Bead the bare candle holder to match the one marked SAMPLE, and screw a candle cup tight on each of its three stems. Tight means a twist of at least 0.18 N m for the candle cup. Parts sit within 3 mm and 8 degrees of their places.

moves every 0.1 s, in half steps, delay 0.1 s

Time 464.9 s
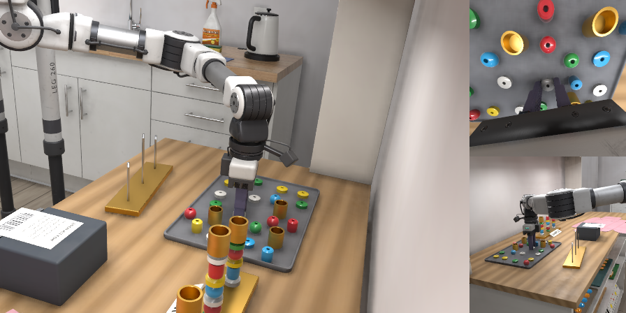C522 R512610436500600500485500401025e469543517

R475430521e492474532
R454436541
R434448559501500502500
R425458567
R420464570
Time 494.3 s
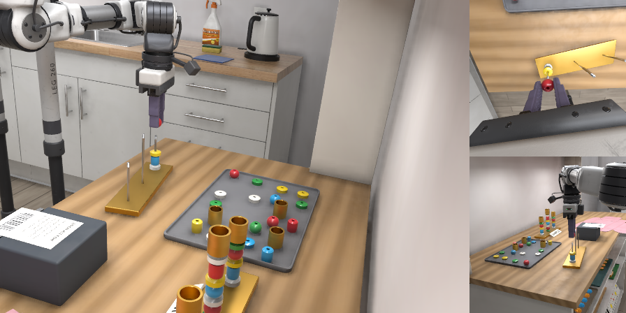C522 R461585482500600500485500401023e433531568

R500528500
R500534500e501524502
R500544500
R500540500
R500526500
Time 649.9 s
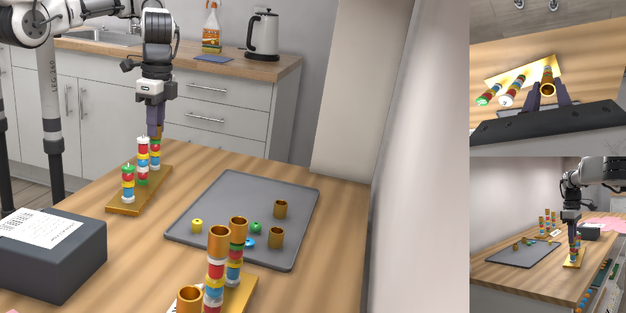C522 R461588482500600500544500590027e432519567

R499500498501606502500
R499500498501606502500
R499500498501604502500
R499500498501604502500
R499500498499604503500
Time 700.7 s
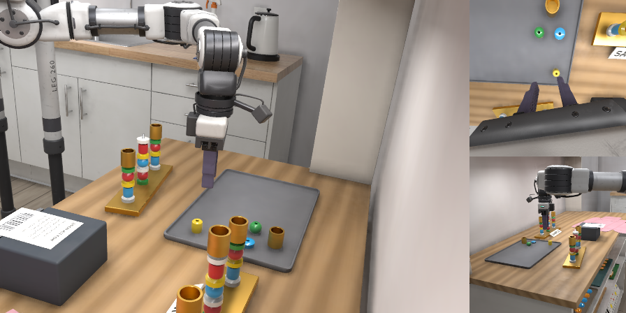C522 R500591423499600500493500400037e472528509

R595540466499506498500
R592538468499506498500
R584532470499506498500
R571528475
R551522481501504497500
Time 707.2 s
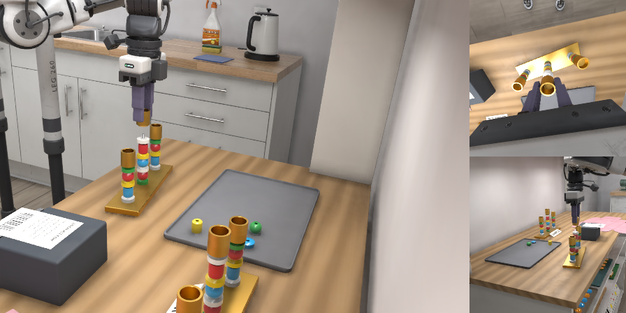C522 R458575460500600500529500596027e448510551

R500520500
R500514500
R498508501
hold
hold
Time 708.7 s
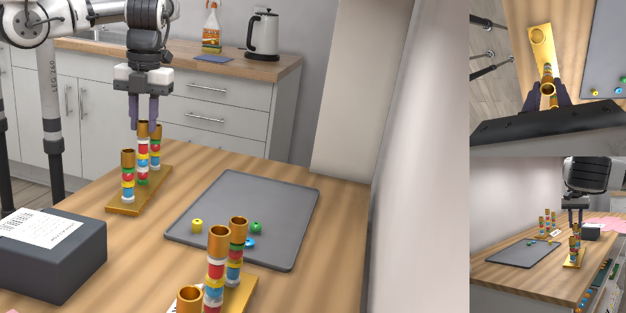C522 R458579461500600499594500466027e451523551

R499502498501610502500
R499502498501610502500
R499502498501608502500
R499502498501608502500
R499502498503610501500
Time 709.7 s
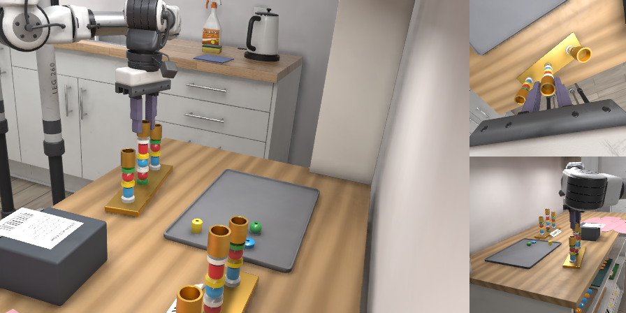C522 R458579460500600499429499429027e452534550

R497502499502564499508
R497502499502526499500
R500502500
hold
R501500502500502500500
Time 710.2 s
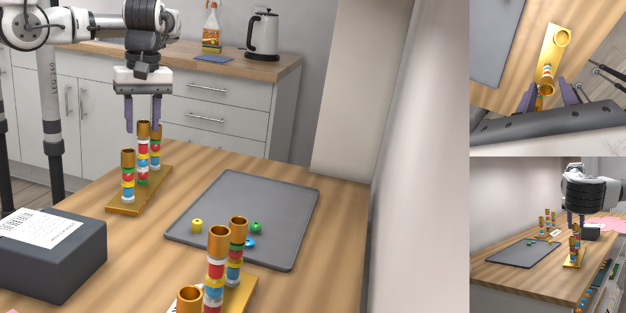C522 R458580460500600500407500462035e453535550

R500498500500496500500
R500500500500456500500
R500500500500412500500
R500500500500392500500
R500500500500390500500
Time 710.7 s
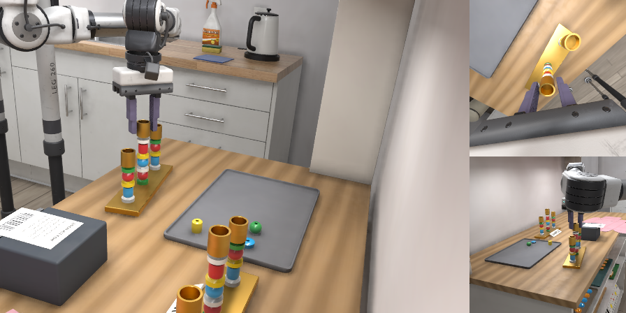C522 R458579460500600500431500427035e452532550

R500500500500390500500e499490503
R500500500499388498500
R500500500499388498500
R500500500500390500500
R500500500498390501500
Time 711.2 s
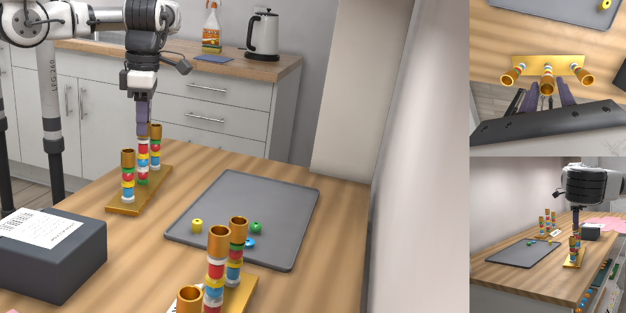C522 R458579460500600500527500404035e452528550

R500500500499388498500
R498500501499388498500
R500500500500390500500
R501500502500390500500
R500500500499390498500
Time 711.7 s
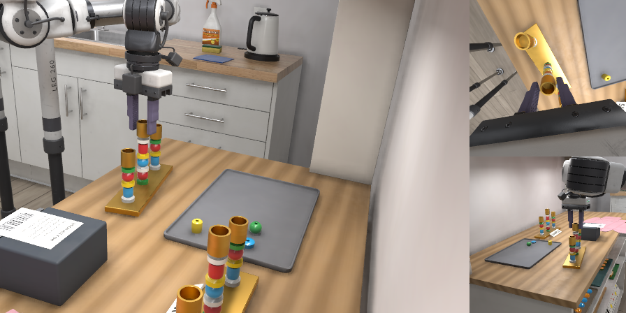C522 R458580460500600500597500475035e451521551

R500500500499390498500
R500500500497388499500
R500500500498388501500
R500500500500390500500e496480497
R500500500502390499500
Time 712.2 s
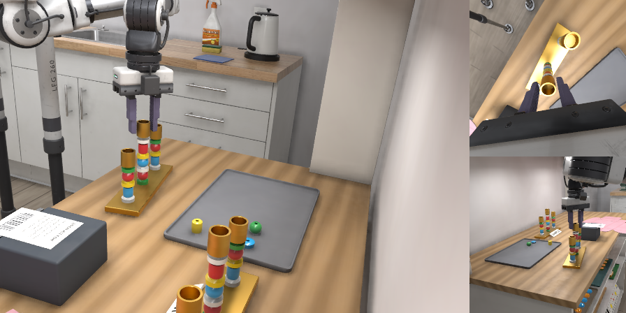C522 R458580460500600500571500570035e449515551

R500500500499390498500
R500498500499390498500
R500500500500388500500
R500500500500388500500
R500500500499390498500e493472495
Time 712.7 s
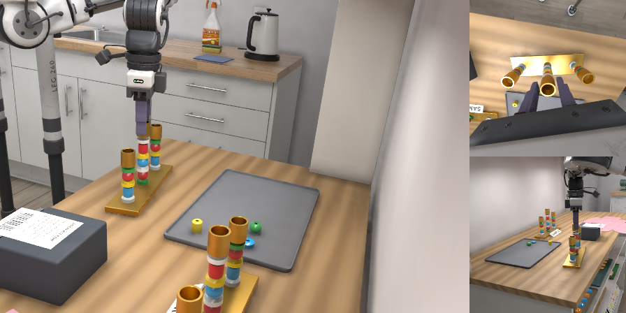C522 R458580460500600500476500597035e448506549

R500500500499390498500e495482498
R500500500500396500482e503510505
R500500500500432500500
R500500500500472500500
hold
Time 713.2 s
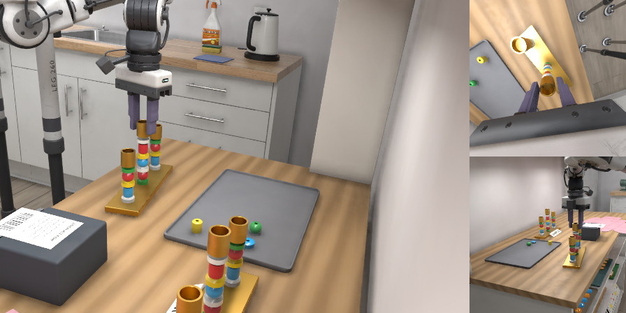C522 R458580460500600500413500548035e447506549

hold
hold
hold
hold
R500500500500546500500
R500500500500592500500e507532508
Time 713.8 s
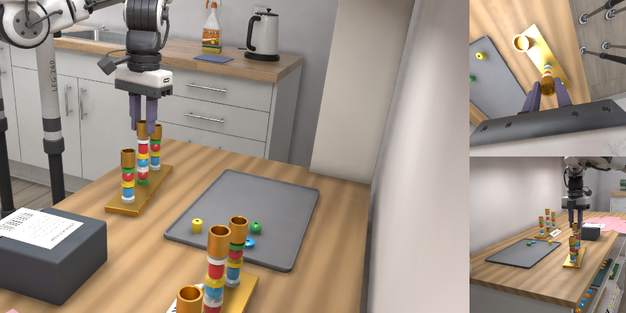C522 R458580460500600500419500559027e448507549

R500500500500610500500
R500500500501610502500
R500500500501610502500
R500500500501610502500
R500500500501612502500e507532501
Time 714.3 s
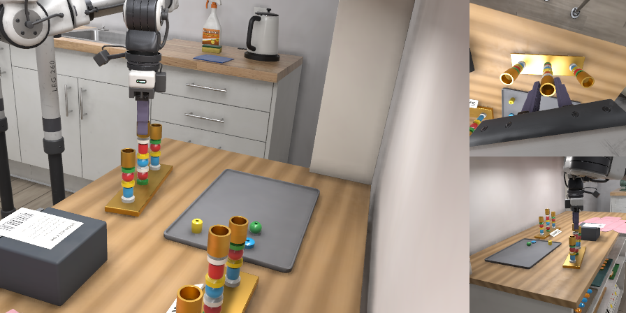C522 R458580460500600499508501600027e449515551

R500500500503612501500
R500500500503610501500
R500500500502610499500
R499500498502612499500
R499500498502612499500
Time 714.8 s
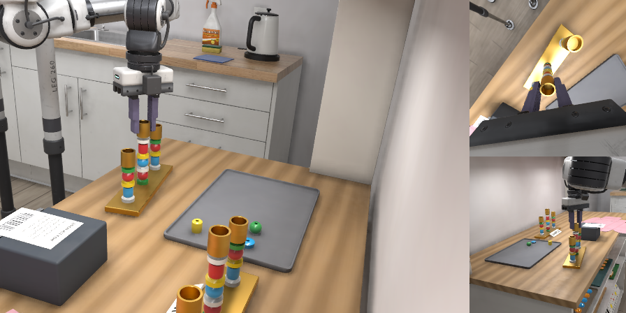C522 R458580461500600500590500544027e450522551

R499500498500610500500e506526494
R499500498500610500500
R499500498500612500500
R499500498503612501500
R499500498503610501500
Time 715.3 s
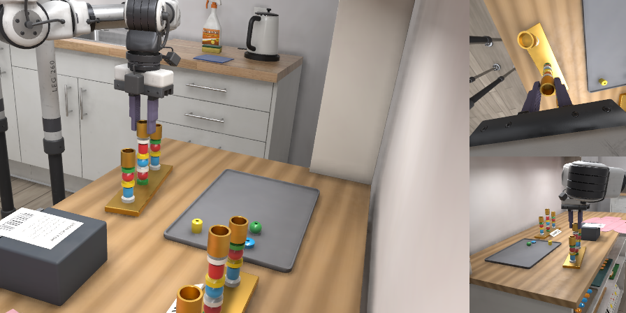C522 R458580461500600500583500445027e452527551

R499500498501610502500
R499500498501612502500e504522498
R497500499501612502500
R497500499501610502500
R497500499501610502500
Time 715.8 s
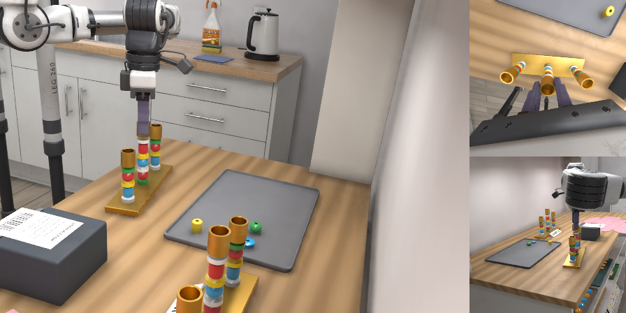C522 R458580461501600499496499400027e452533551

R497500499503612501500e502486499
R497500499503612501500e500474500
R497500499503610501500
R498500501503604501515
R498500501503568501508
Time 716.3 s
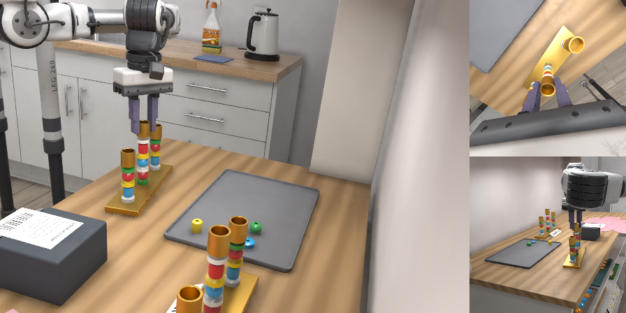C522 R458580460500600499413500451027e452532551

R498500501503520501500
R498500501502460499500
R498500501500412500500
R500500500500392500500
R500500500500390500500
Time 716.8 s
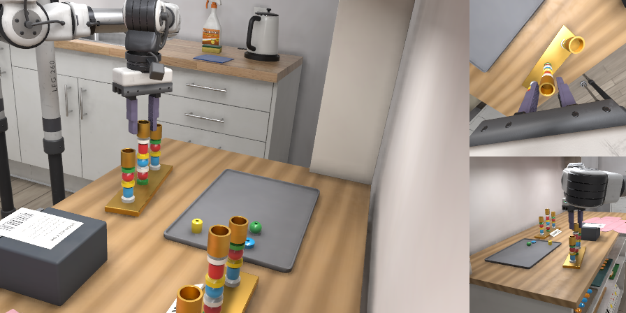C522 R458580460500600500440500420035e452530551

R500500500500390500500
R500500500500388500500
R500500500500388500500
R500500500499390498500
R500500500499390498500
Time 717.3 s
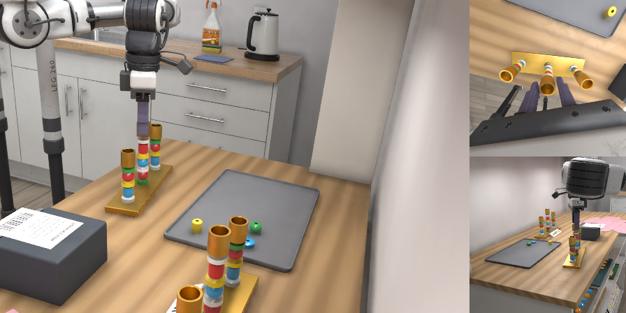C522 R458580460500600500538500407035e451523551

R500500500500388500500e498486501
R500500500498388501500
R500500500499390498500
R500500500499390498500
R500498500500390500500
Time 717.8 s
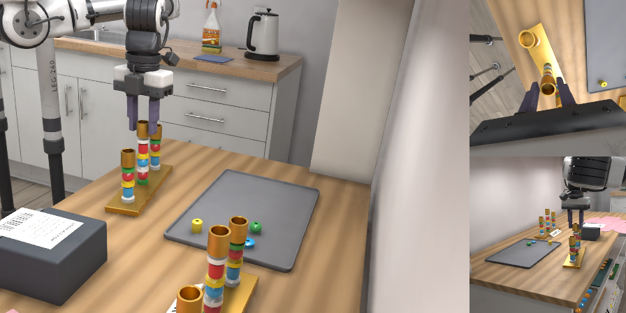C522 R458580460500600500599500486035e450518551

R500500500500388500500
R500500500499388498500
R500500500499390498500
R500500500499390498500
R500500500498390501500
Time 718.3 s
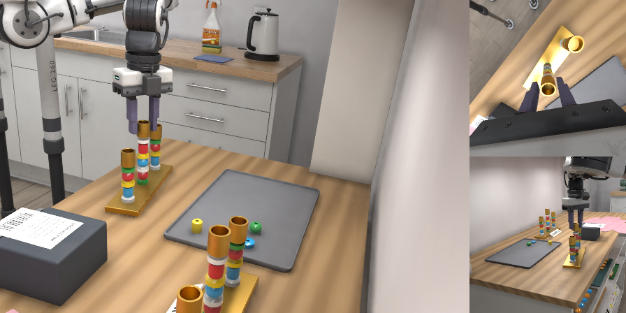C522 R458580460500600500563500578035e449510550

R500500500498390501500
R500500500499388498500e493472495
R500500500499388498500e495482496
R500498500500390500500e501504502
R500500500500390500500e502504499
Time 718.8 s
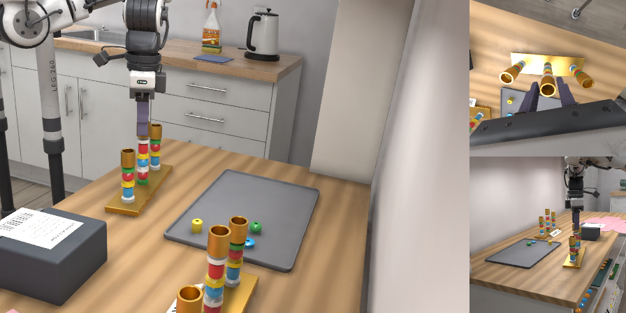C522 R458580460500600500465500594035e447505549

R500500500500390500500
R500500500500396500482
R500500500500432500500
R500500500500472500500
hold
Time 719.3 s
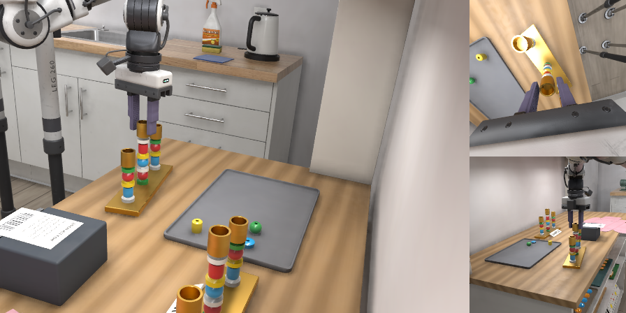C522 R458580460500600500412500547027e446501548

hold
hold
hold
R500500500500546500500
R500500500500592500500
R500500500500610500500e509538509
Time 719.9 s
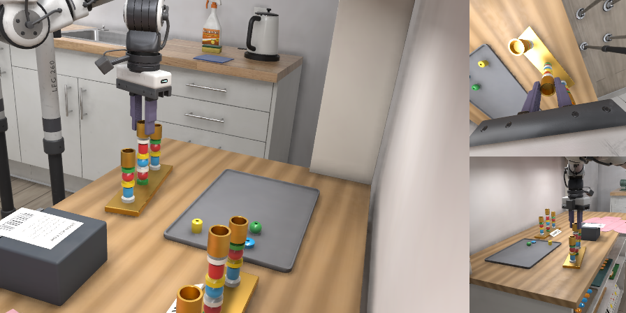C522 R458580460500600500432500573027e447503549

R500500500500610500500
R500500500501610502500
R500500500501610502500
R500500500500610500500
R500500500500610500500
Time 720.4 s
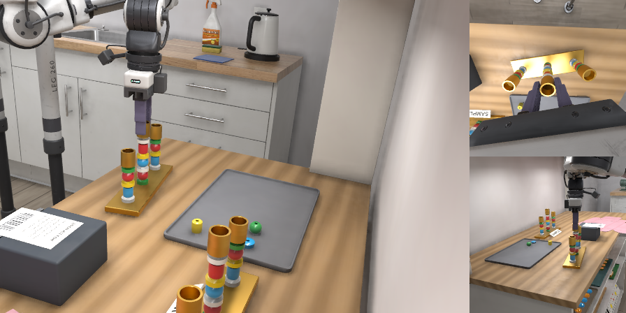C522 R458580460500600499527501596027e449512551

R500500500502612499500e508532502
R500500500502612499500
R499500498503610501500
R499500498503610501500
R499500498500610500500
